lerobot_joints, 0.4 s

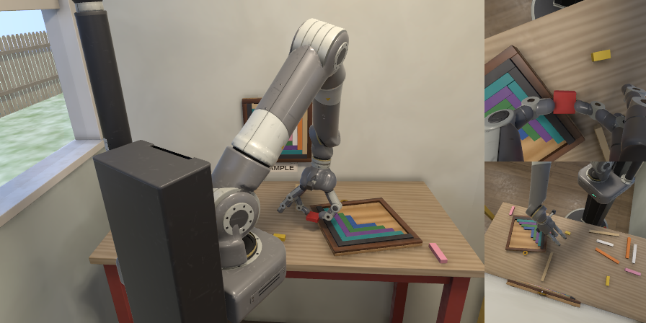R joints 18 38 30 112 -34 52 -91, 517 65 912, -15 4 -99, -18 98 7, 31, tips 0 -30 158, 30 107 170, 0 25 160, -30 105 170. Torso joints 805. Base. Camera -383 -481 1573, 66 63 -40, 67 -74 -6
{"j1.pos": 18.4, "j2.pos": 37.8, "j3.pos": 29.7, "j4.pos": 112.1, "j5.pos": -34.3, "j6.pos": 51.7, "j7.pos": -90.9, "grip.pos": 21, "thumb_x.pos": 0.0, "thumb_y.pos": -29.6, "thumb_z.pos": 157.6, "index_x.pos": 30.3, "index_y.pos": 106.5, "index_z.pos": 170.2, "middle_x.pos": 0.0, "middle_y.pos": 25.2, "middle_z.pos": 160.2, "ring_x.pos": -30.3, "ring_y.pos": 105.3, "ring_z.pos": 170.4, "t1.pos": 805.3, "forward.pos": 0.0, "left.pos": 0.0, "turn_left.pos": 0.0}

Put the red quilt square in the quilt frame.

{"j1.pos": 21.9, "j2.pos": 43.0, "j3.pos": 24.2, "j4.pos": 99.7, "j5.pos": -29.1, "j6.pos": 55.4, "j7.pos": -77.1, "grip.pos": 11, "thumb_x.pos": 0.0, "thumb_y.pos": -27.2, "thumb_z.pos": 156.8, "index_x.pos": 30.3, "index_y.pos": 106.2, "index_z.pos": 170.4, "middle_x.pos": 0.0, "middle_y.pos": 21.6, "middle_z.pos": 157.9, "ring_x.pos": -30.3, "ring_y.pos": 105.4, "ring_z.pos": 170.3, "t1.pos": 805.9, "forward.pos": 0.3, "left.pos": 0.0, "turn_left.pos": 0.0}
